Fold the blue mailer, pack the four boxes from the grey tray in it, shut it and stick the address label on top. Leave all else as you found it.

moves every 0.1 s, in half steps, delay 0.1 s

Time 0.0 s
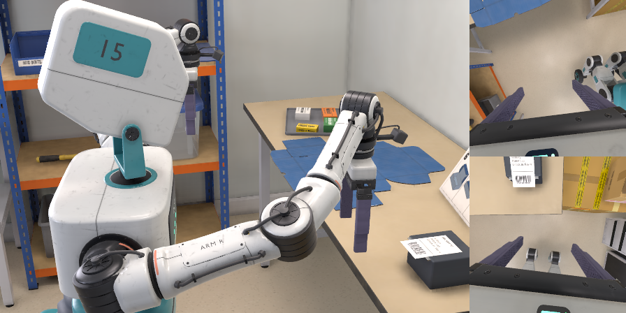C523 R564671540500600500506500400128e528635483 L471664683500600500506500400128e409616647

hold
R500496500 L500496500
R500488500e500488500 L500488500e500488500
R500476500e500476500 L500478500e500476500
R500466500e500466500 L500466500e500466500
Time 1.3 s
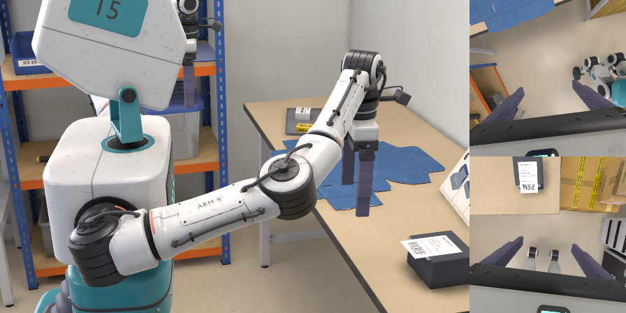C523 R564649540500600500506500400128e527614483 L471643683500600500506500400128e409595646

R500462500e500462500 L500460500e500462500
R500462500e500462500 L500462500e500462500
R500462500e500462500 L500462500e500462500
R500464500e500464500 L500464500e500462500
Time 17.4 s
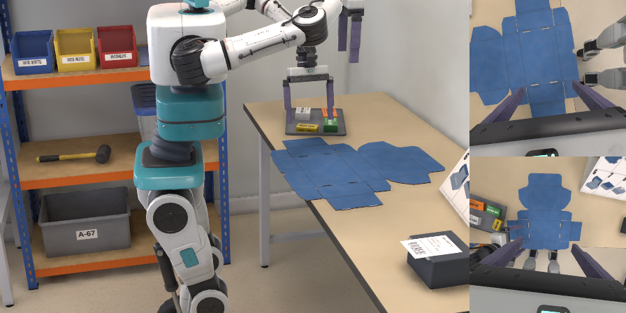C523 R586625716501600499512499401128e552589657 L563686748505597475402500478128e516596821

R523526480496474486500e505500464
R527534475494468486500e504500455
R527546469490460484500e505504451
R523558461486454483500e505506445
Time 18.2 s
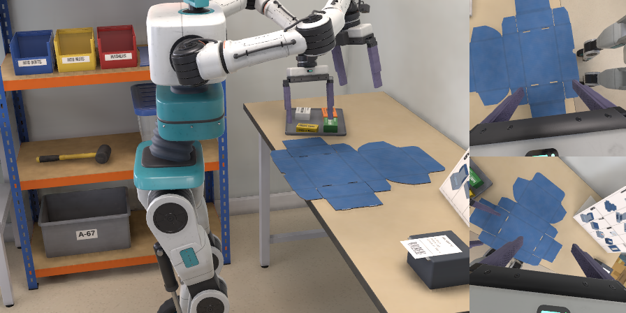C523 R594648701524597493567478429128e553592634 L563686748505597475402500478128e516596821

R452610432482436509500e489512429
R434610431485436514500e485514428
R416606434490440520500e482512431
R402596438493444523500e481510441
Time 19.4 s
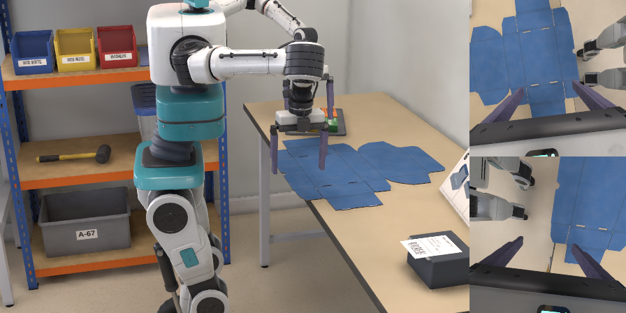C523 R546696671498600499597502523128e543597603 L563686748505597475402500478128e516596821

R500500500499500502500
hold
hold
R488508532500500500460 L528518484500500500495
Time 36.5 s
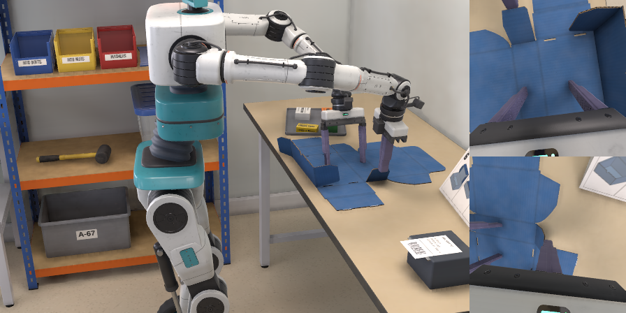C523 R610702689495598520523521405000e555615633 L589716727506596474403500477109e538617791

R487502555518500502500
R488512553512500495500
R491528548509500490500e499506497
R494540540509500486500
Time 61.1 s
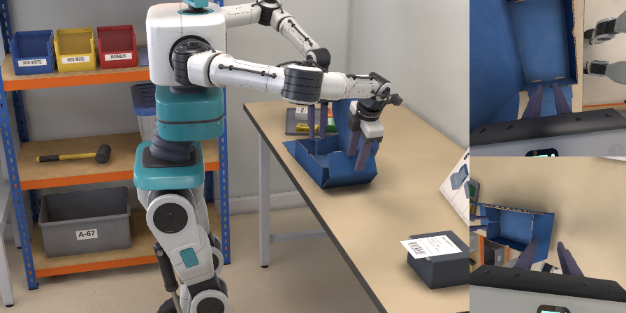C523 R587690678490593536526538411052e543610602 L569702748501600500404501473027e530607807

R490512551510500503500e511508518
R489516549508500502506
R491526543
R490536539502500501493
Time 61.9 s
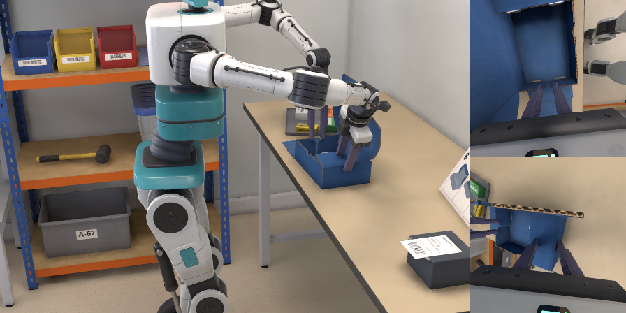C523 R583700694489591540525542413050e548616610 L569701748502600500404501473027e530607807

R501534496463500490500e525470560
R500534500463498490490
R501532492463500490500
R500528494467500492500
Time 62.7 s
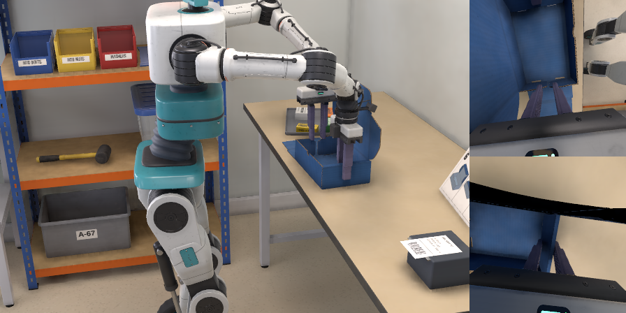C523 R583711692500600500527500404028e555610631 L569701748501600499404501473028e530607807

R504508495
R504502493500500500485
R505500491
R505498491500500500489
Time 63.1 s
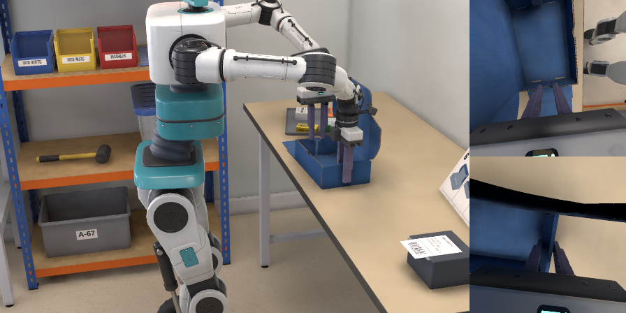C523 R583712690500600500527500404013e554611630 L569701748501600499404501473028e530607807

R506496495
R505494497
R505494497
R505494497
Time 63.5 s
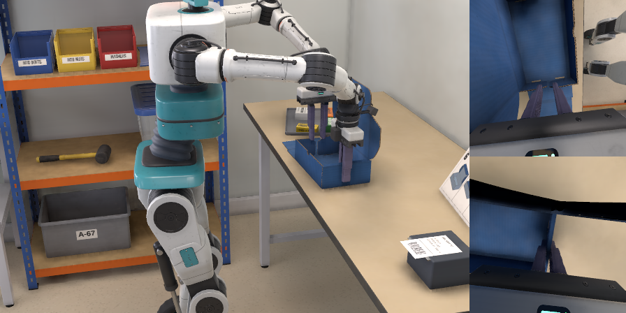C523 R584712690500600499527499404009e554610630 L569701748501600499404501473028e530607807

hold
hold
hold
L495484496497496501503
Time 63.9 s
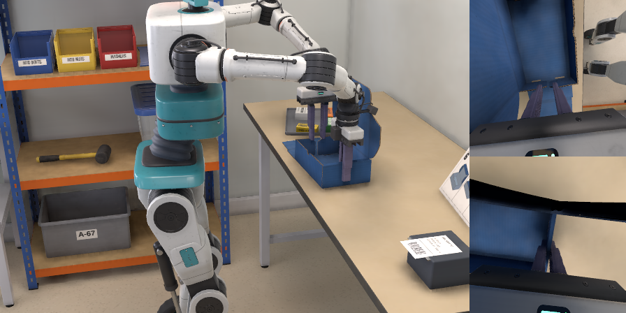C523 R584711690500600499527499404009e554610630 L569701748501600499404501473028e530607807

L497448484493490496491
L504446455482478484500
R497498501 L505474430474466475482e489492513
L509492419469460471500
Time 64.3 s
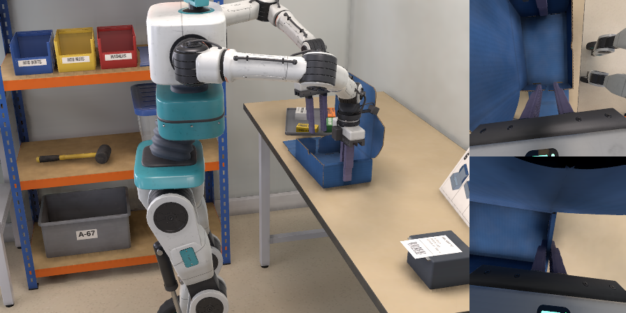C523 R584711689500600499527499404009e554610629 L568693741510599491408506461025e528604810

L511494418465460470493
L508494416465460470500
L506496414466460468495
L510496409466460468500
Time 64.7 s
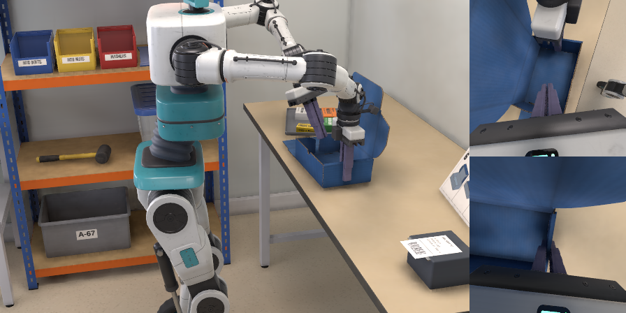C523 R584711689500600500527500404009e554610629 L570692723537589475426512433000e528608810

L513496406466460468500
L514498402466462468500
L515502400467462471500e519600405
L515512406470466474500e512590397
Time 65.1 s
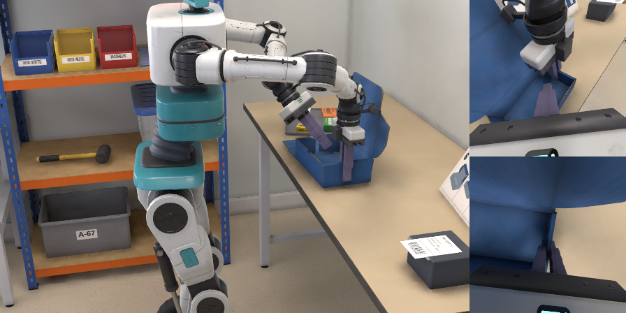C523 R584711689500600500527500404009e554610629 L574692699567568470455505411000e534632793

L514522416478472478500
L509526451488484486500
R499502502 L503526484
R499510502 L499526502
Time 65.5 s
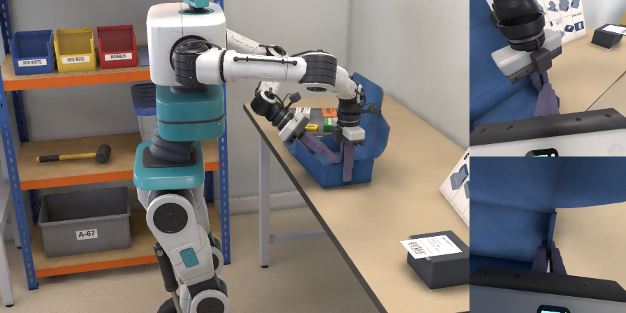C523 R584711689500600499527499404009e554610629 L575695687578557473467499405000e534643779

R499516504e503504511 L499530504
R499522504 L499530504
R499532504 L498534506
R497540503
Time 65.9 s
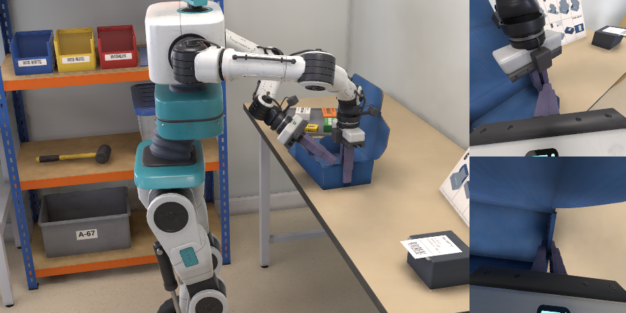C523 R584713689501600500527499404009e554611630 L575696687579554472467499405000e532645779

R497544501
R497544501
hold
R496530501
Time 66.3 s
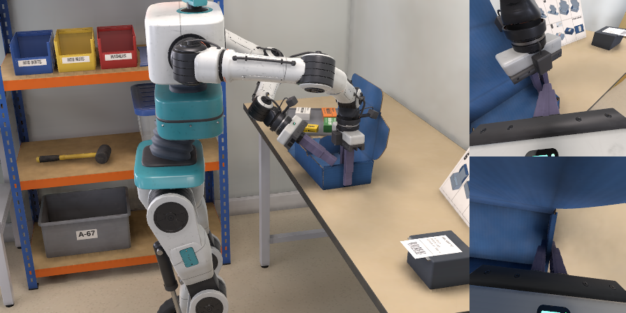C523 R585715689501600500527499404009e554612630 L575697687580554472467499405000e532645779

hold
R496526501
R495522503501500504504
R496518501
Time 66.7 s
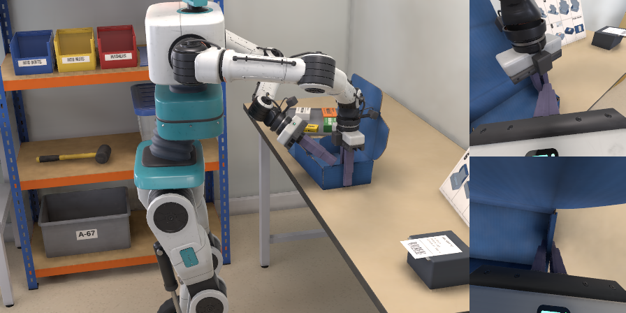C523 R585715689501600500527499404009e554612630 L575697687580554472467499405000e532645779

R496514501
R496510501
R502496501500500500506 L499526508
R502490501500500500500 L498502514505500512500
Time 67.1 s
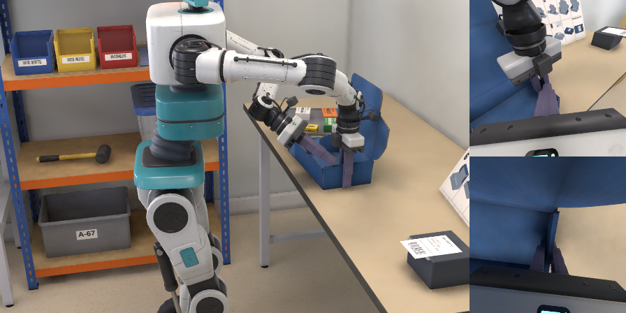C523 R584716689500600500527500404019e554613630 L575697687579554472467499406000e532645779

R502492501 L494476525506498514500e513470519
L491466548507496519500e512460535
R500496500 L483476566507494525500e503462551
R500498500 L478486575506492527500e494464559
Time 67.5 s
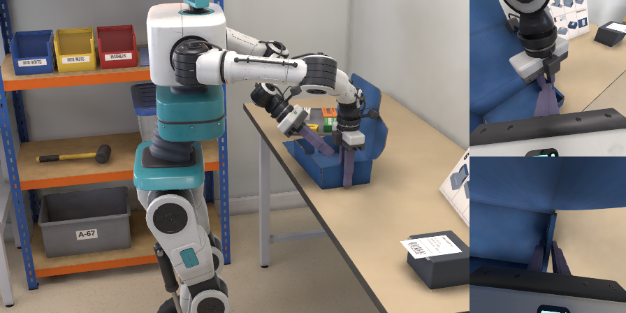C523 R584714689500600500527500404019e554612630 L572691696571566476470497405000e534639787

L476490574506494527500e490464558
L483494562506496521500
L489496547505496516500
L496498526
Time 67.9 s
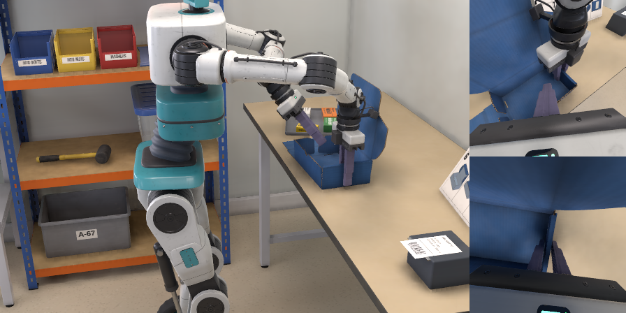C523 R584714689500600500527500404019e554612630 L569690708562576480473496404000e532634796

hold
hold
L500502500
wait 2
R498500499
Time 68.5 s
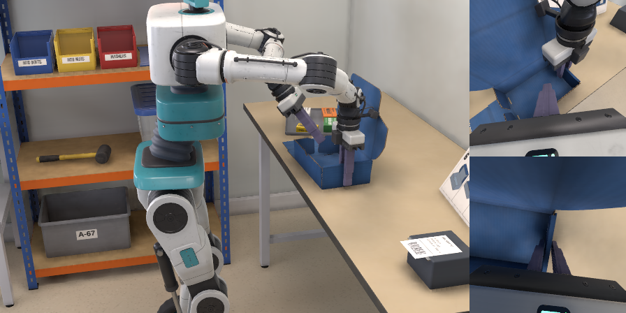C523 R584714689500600500527500404019e554612630 L568689710560578481474496403000e531632798

L498500499
hold
R500500500
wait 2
R497476501 L496502545503490516500
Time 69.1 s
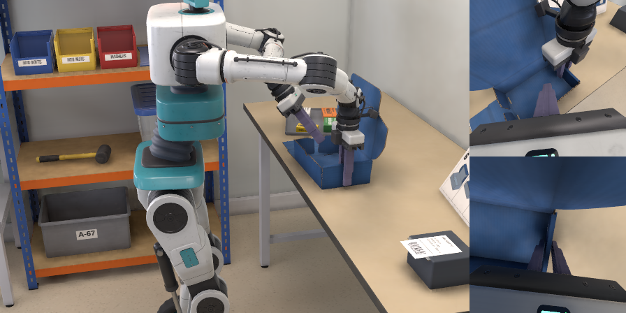C523 R584714689500600500527500404019e554612630 L568689710560578481474497403000e531632798

R497450501 L493502590505480531500
R499438504e498460493 L492500604505478537500e471464564
R499440504500500500481 L489502601505478537500e472462556
R499444502 L491504602506478535500
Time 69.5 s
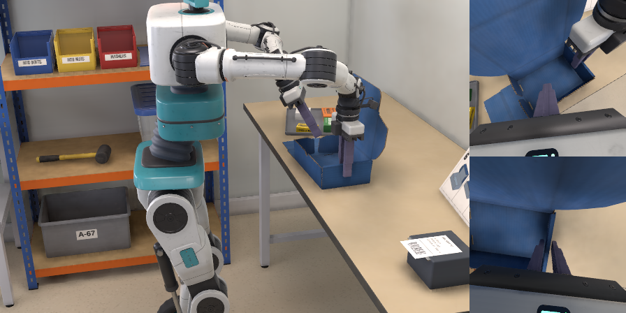C523 R584703690500600500527500404019e554604628 L566689728543590491488496401000e525626810

R499452502 L491506602504480535500
R499472502 L488510603502482532500
R499494502 L485512602503484530500
R499514502 L485510602503486530500
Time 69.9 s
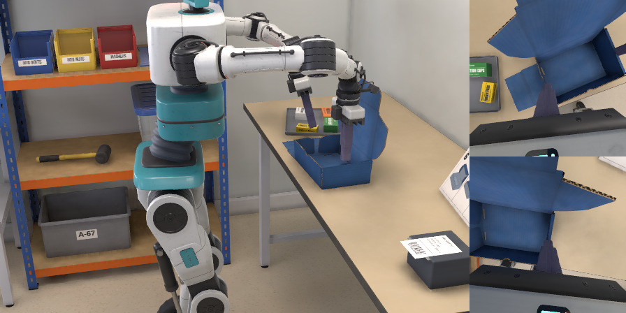C523 R583695690500600500527500404000e553601627 L564691751520598498504497400000e516622821

R500526500 L485510602502488528500
R500530500 L483524600502488521500e458488533
R500526500 L483542595504490514500
R500530500 L486558586506492508500
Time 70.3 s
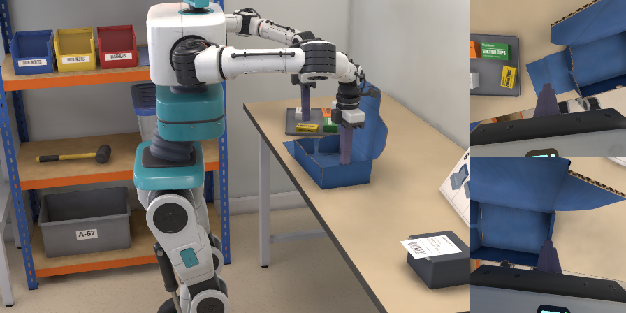C523 R583698690500600500527500404000e554603627 L560695773502600499514499401000e506620828

R501532498 L487568574507494504500
R501526498 L493562550
R501520498 L496550526
R501518498 L499528510
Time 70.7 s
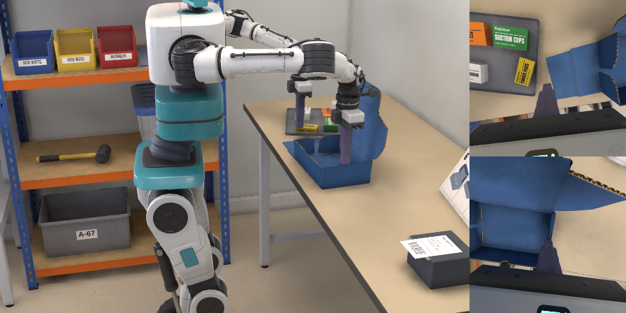C523 R583699690500600500527500404000e554603627 L556708786499600503517503402000e501624831

hold
hold
hold
hold
hold
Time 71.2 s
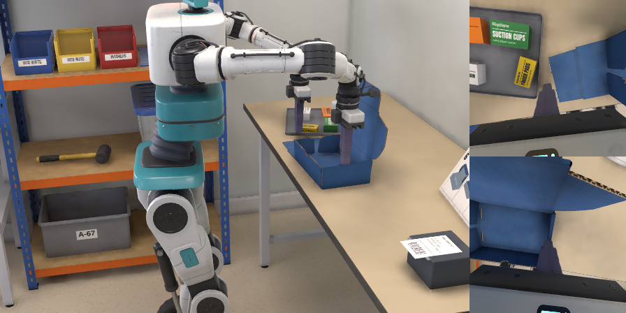C523 R583699690500600500527500404000e554603627 L556710787500600503517503402000e501624831

hold
L504500499
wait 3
L506524500
L508544501
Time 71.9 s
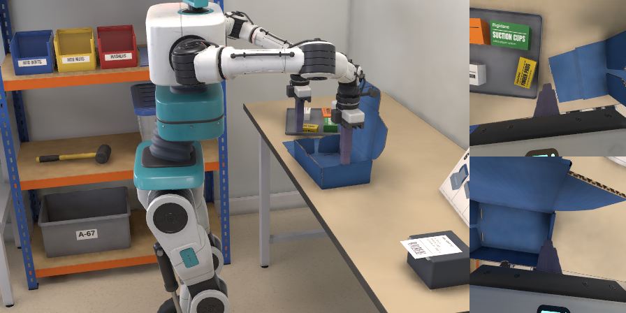C523 R583699690500600500527500404000e554603627 L557710787500600503517503402000e501625830

L504544499
L503530497
L507514485
L510508476
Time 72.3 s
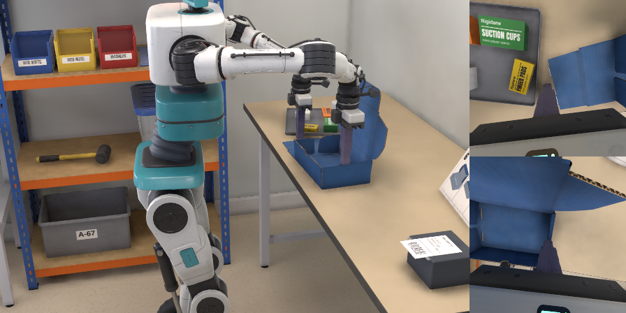C523 R583699690500600500527500404000e554603627 L558717787499600503517503401000e502627829

L508508473
L506506481499502497500
L505504485499502483500
L507502485501502469500
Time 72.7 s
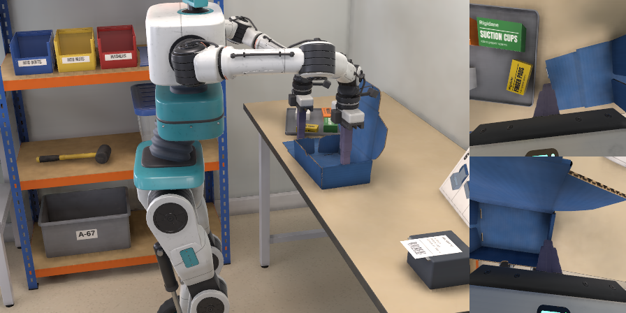C523 R583699690500600500527500404000e554603627 L558717785501600506517505402000e502628829

L507500483502502461500
L509498484501498463500
L508498482499486477500e487500507
L506496481495476494500
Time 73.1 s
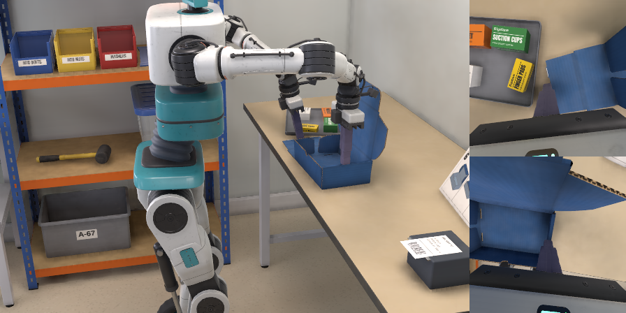C523 R583699690500600500527499404000e554603627 L559716785527596511521505402000e496628832

L503494484492482512500
L502490488488492524500
L504482487486498531500
L507476483486502531500
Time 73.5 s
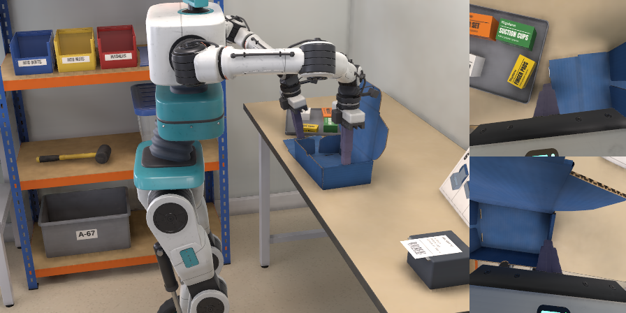C523 R584699690501600499527499404000e554603627 L558715784514598510532505405000e501627830

L509470480488506524500
L509468478492506512500
L510468474489506503500
L511472472482504496500
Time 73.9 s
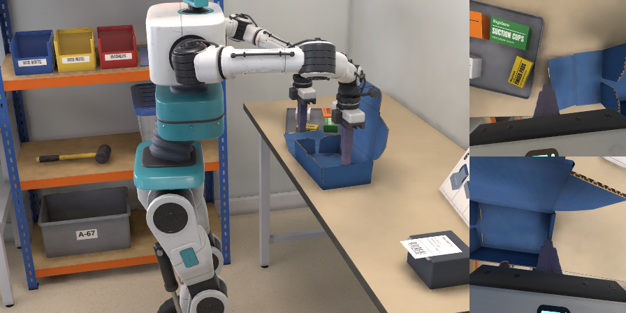C523 R584699690501600499527499404000e554603627 L559708782499600503529503404000e505625828

L512476462477502493500
L512480456475502492514
L509474457475500492509
L508470461477500495518
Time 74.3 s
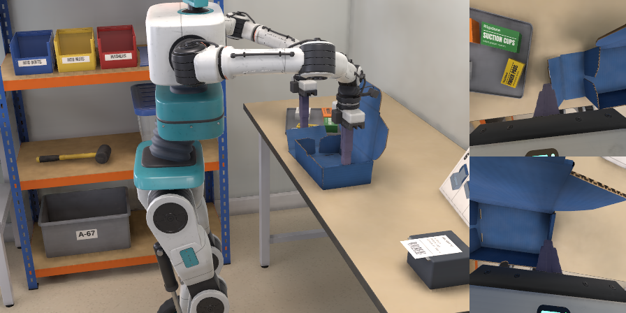C523 R584699690501600499527499404000e554603627 L561703776503599490527490404000e502624830

L509466465478500495500
L508468467480500496529
L510472463483500495500
L511474457485500495526
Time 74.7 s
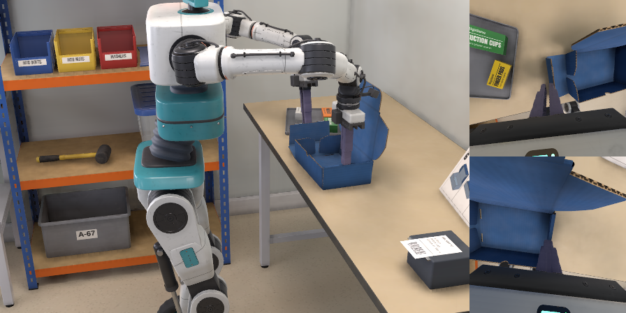C523 R584699690501600499527499404000e554603627 L563695767508596473526472408027e499623832

L512478456484500497500
L513484454486502498510e512496495
L513496452489502496500e518500491
L515506452490500497511
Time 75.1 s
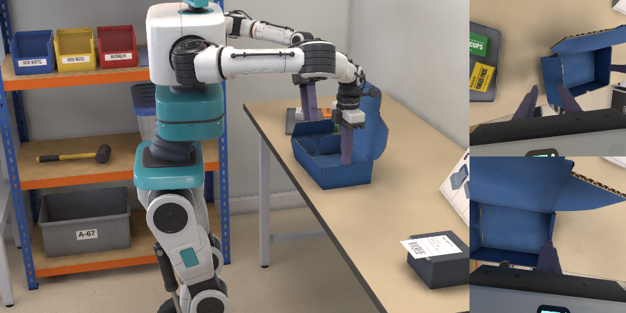C523 R584699690501600499527499404000e554603627 L565691759510593464525463411052e501623831

L515512452490500499500
L516516455492500499505
L515526459496500499500
L513536464500500500493
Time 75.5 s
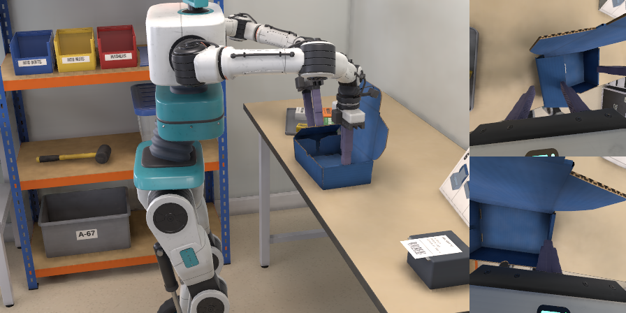C523 R584699690501600499527499404000e554603627 L568693747512590457524456414068e507627826

L509540471502500501500
L507544479506500502482
L503540490519500506500
L500534500531500510469
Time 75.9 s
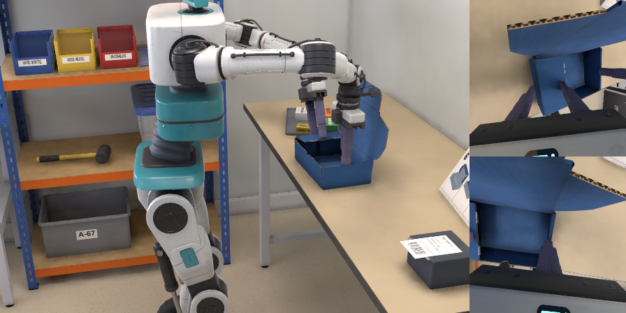C523 R584699690501600499527499404000e554603627 L570701741512590459524457413067e511631823

L499528504537500510500
L500528500537500510490
L498528506534500511500
L499526504531500510500
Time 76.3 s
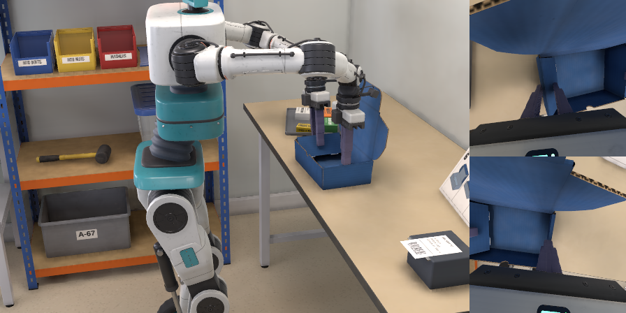C523 R584699690501600499527499404000e554603627 L569706743504599488527488405028e524629810

L499526504519500506500
L501524503e508502488
L501522504
L501516504500500500493
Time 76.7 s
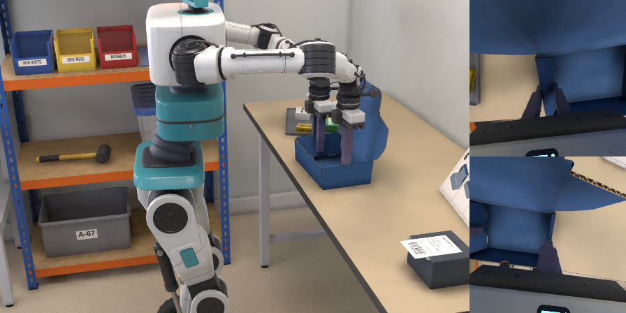C523 R584699690501600499527499404000e554603627 L569710743500600500527500404027e528630805

L499510508
L499506510499500502486
L498504512
L498502514502500501481
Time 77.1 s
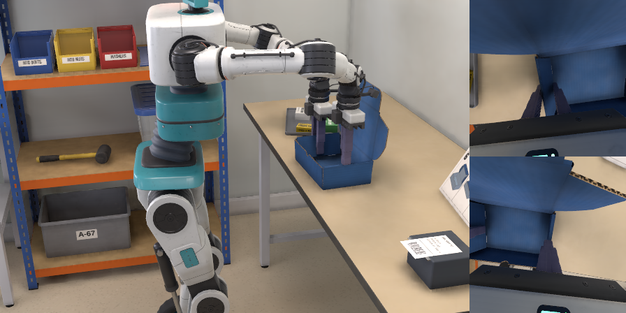C523 R584699690501600500527500404000e554603627 L569712744500600499527499404020e527630806

L499500508
L501498504
hold
L501496503
